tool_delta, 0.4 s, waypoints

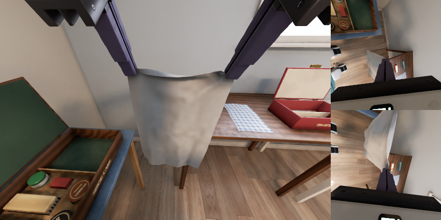R 137 63 225, 5 85 53, 7 -53 85, 2. L -77 62 244, 4 85 53, 7 -53 85, 2. Base. Head 5 35. Camera 526, 0 58 82, 100 0 0

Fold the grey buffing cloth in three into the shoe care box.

R500500500500500500498 L500500500500500500498 B601500499 E499500
